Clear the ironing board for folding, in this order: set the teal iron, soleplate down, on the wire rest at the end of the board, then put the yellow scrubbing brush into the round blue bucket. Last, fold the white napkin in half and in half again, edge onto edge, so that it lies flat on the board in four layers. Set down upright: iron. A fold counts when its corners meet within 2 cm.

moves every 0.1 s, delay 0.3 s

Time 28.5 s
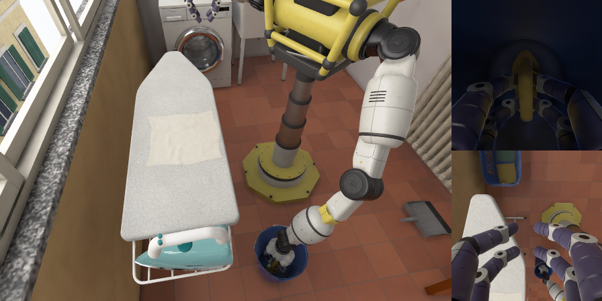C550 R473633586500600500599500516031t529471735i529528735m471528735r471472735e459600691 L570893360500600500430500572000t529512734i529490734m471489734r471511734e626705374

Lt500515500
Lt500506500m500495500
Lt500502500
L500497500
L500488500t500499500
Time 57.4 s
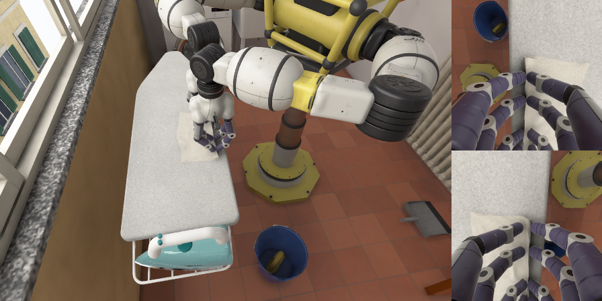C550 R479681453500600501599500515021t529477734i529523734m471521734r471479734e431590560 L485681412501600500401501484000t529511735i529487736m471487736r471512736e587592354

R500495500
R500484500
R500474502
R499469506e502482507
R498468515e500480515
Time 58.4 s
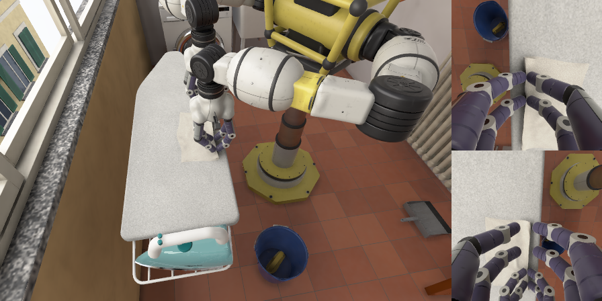C550 R478661467499600499599501515024t529475734i529525734m471525734r471475734e430580571 L485681412500600500401500484000t529511735i529487736m471487736r471512736e587592354

R494482547e496493543
R494483547e497496541
R494482547e499496541
R494482547e500497542
R494484544e502498538
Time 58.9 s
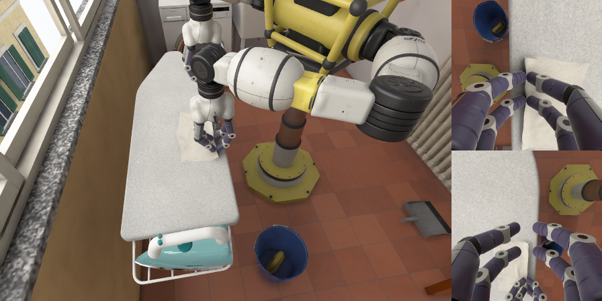C550 R475652489499600498599501515024t529475734i529525734m471525734r471475734e427577598 L485681412500600500401500484000t529511735i529487736m471487736r471512736e587592354

R495485539 L500500500500500499500
R496488533
R497492523
R498495513
hold
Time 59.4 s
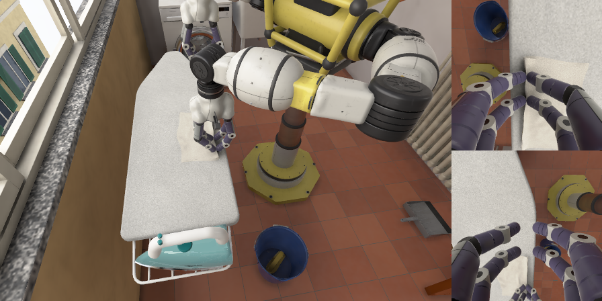C550 R473643512499600498599501515024t529475734i529525734m471525734r471475734e428577621 L485681412501600500401501484000t529511735i529487736m471487736r471512736e587592354

hold
hold
hold
hold
L498497501496503500500
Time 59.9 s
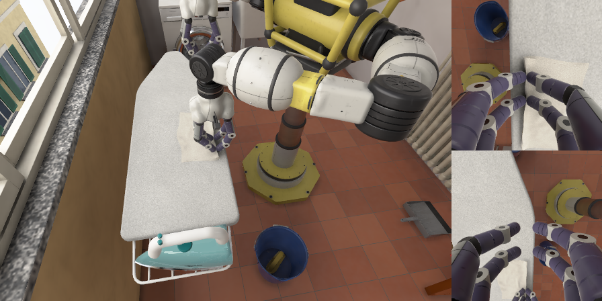C550 R473642515500600500599500515024t529475734i529525734m471525734r471475734e429577623 L485681412501600500401501484000t529511735i529487736m471487736r471512736e587592354

L496493503492505499500
L493489506488508499500
R500500501 L492489507486511499500
L491490508487514499500
L491491507488515500500
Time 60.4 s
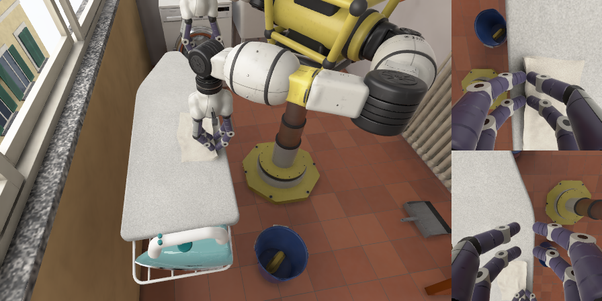C550 R473642516500600501599500515024t529475734i529525734m471525734r471475734e429577622 L483678413501599488400500494000t529511735i529487736m471487736r471512736e582588358

L491492507489516501500
L492492507490516501500
L492493508491517502500
L492494508492517503500
L494495508493517503500
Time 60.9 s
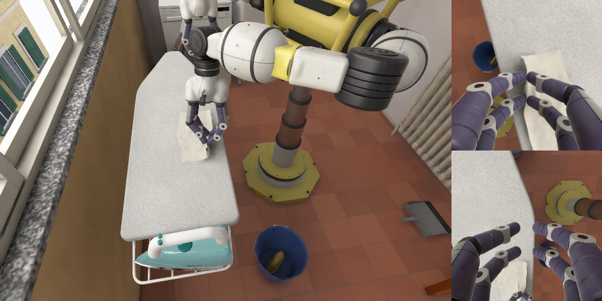C550 R473642516500600501599500515024t529475734i529525734m471525734r471475734e429577622 L479674416495595470402501520000t529511735i529487736m471487736r471512736e574580367

L495496508494517503500e504490501
L495496508495517503500
L496495507496517503500
L496496507496518503500
L497497507497518503500
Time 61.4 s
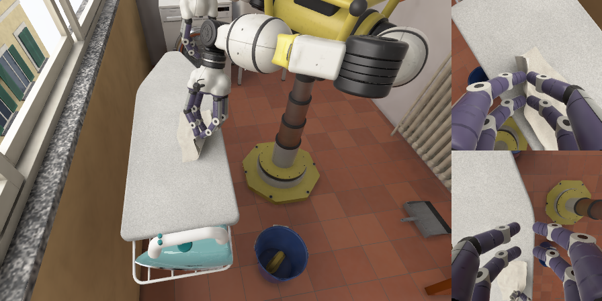C550 R473642516500600501599500515024t529475734i529525734m471525734r471475734e429577622 L475671420478590461414501550000t529511735i529487736m471487735r471512736e574575369

L497498507498518503500
L497498507498518503500
L498498507498518503500
L498498507499518503500
L499498507500519502500e521503484
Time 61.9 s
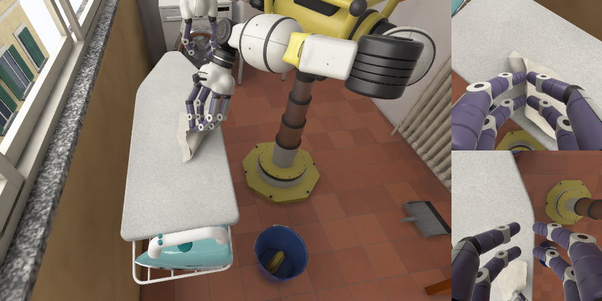C550 R473642516500600501599500515024t529475734i529525734m471525734r471475734e429577623 L472669425459585467438501579000t529511735i529487736m471487735r471512736e580574365

L499499506500519502500e522505483
L499499506501519502500e523507483
L499500507501518501500
L499499506501519501500
L499499506501519501500
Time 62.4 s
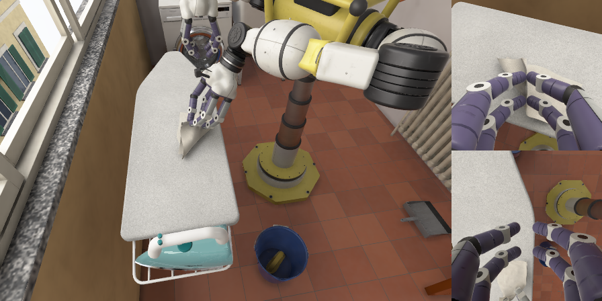C550 R473642516500600501599500515024t529475734i529525734m471525734r471475734e429577623 L471668429448583480466501594000t529511735i529487736m471487735r471512736e589576357

L500500505502519500500
L499500506502519499500
L499500506502518499500e515508490
L499501506501518499500e512507492
L500501506501518498500
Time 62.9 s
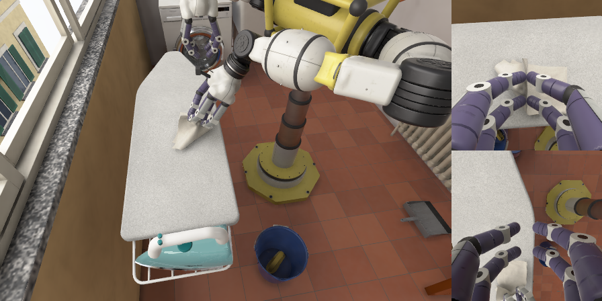C550 R473642516500600501599500515024t529475734i529525734m471525734r471475734e429577623 L470668434444583500502501600000t529511735i529487736m471487735r471512736e599581350

L500501506501519498500
L499501506500518497500
L500502507500518497500
L500502508500518497500
L501503507499517496500
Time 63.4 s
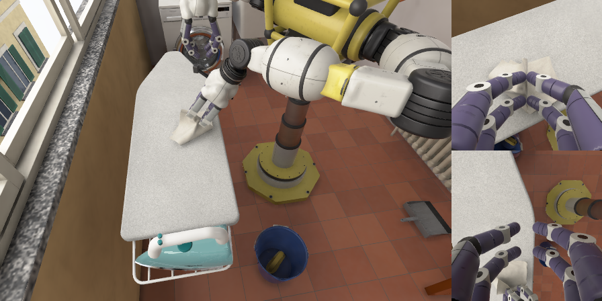C550 R473642515500600501599500515024t529475734i529525734m471525734r471475734e429577623 L470668438451585519536501593000t529511735i529487736m471487735r471512736e602585347

L501503508498517496500
L501503509497517496500
L502504508496517495500e482501509
L502504508496517495500e479500511
L502504509495517495500e478500512
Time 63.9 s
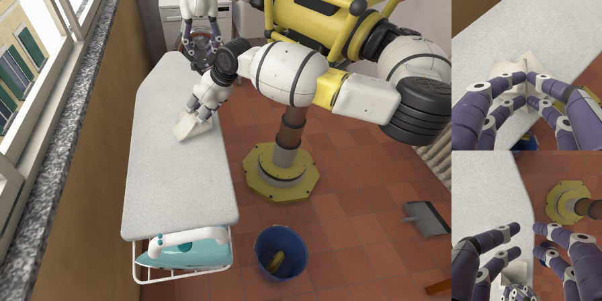C550 R473642516500600501599500515024t529475734i529525734m471525734r471475734e429577622 L472670443465589530566500576000t529511735i529487736m471487735r471512736e597590349

L503505509494517495500
L505506509493516495500
L505506510493516496500
R500500500 L505506509491516496500
L505507509490515496500
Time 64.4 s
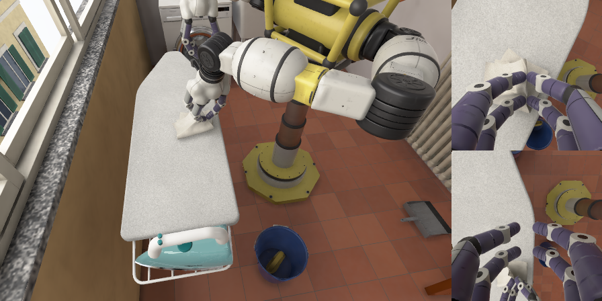C550 R473642516500600501599500515024t529475734i529525734m471525734r471475734e429577622 L475672448484594530587499550000t529511735i529487736m471487735r471512736e585591355

L506508510489515496500
L507510510488514496500
L505510508488511497500e478485523
L504509507488509497500e479483524
L503506505490506498500
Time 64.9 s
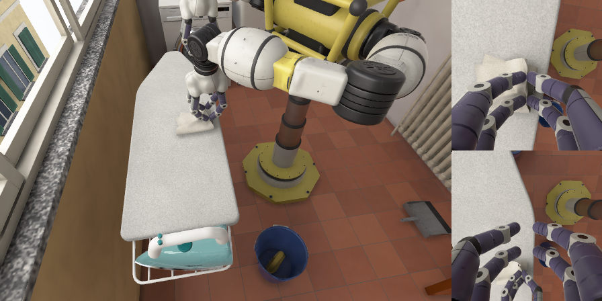C550 R473642516500600501599500515024t529475734i529525734m471525734r471475734e429577622 L479677452497599515597499522000t529511735i529487736m471487735r471512736e573587365

L502505504493503499500
L501503501496501499500
hold
hold
hold
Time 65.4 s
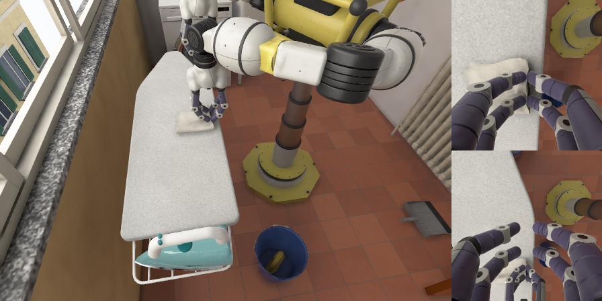C550 R473642516500600501599500515024t529475734i529525734m471525734r471475734e429577622 L480680453501600500599499512000t529511735i529487736m471487735r471512736e566582374

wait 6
Lt500493497i500511496m500510496
Lt500498498i500505497m500504497r500495497
Lt500507499i500496498m500495499r500505498
Lt500511499i500491499m500491499r500510499
Lt500511500i500490500m500490500r500511500
Lm500494501
Lt500501500
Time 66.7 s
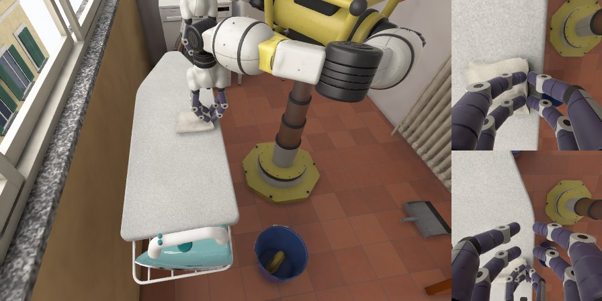C550 R473642516500600501599500515024t529475734i529525734m471525734r471475734e429577623 L480680453501600500599499512004t529515734i529486734m471485734r471514734e566582374

hold
L500496500
L500487500
L497479500m500502499r500499500
L489479498t500494498i500509497m500510496r500491497
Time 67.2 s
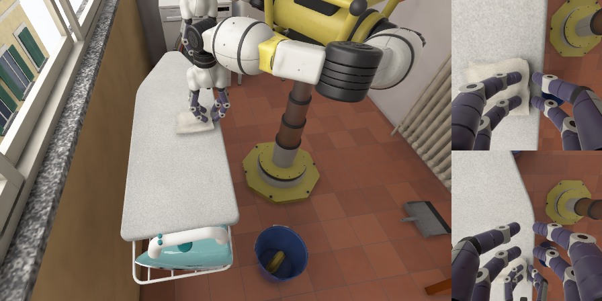C550 R473642516500600501599500515024t529475734i529525734m471525734r471475734e429577623 L480680453501600500599499512020t529523734i529477734m471477735r471523734e566581374

L479485496500499500500t500499500i500501500m500502499r500499500
L470495493t500493498i500510497m500510497r500490497
L466502492500499500500t500502501i500498501m500498501r500501501
L464505492500498501500t500494498i500509497m500508497r500491497e483505517
L469509493499498501500t500502501i500496502m500495502r500504502
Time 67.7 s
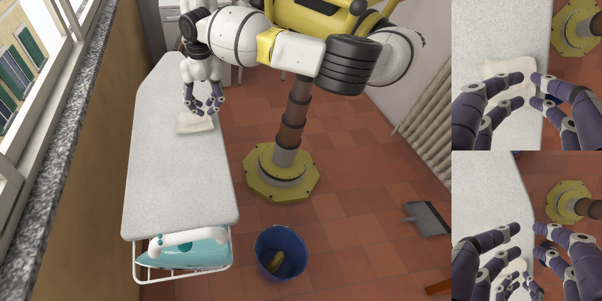C550 R473642516500600501599500515024t529475734i529525734m471525734r471475734e429577622 L470671451502600501599498513008t529517733i529484732m471485732r471516733e563580378

L480515496t500502501
L490521498t500504502m500494503
L496521498
L499517500
L500509500
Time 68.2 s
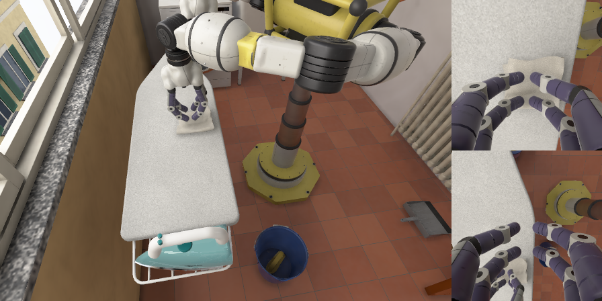C550 R473642516500600501599500515024t529475734i529525734m471525734r471475734e429577622 L459677449503600501599497515013t529519734i529481734m471481734r471519734e556585385

hold
hold
L500500500
hold
hold
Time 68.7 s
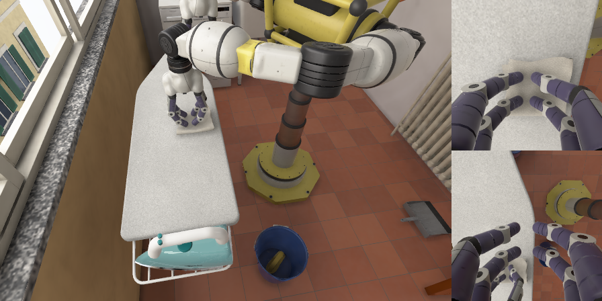C550 R473642516500600501599500515024t529475734i529525734m471525734r471475734e429577623 L458682449501600500599499515014t529520735i529481734m471480735r471519734e556587385

L500501500
hold
L500502500
L502502502500500501500
L503501504
L504501505500500501500
L504501505
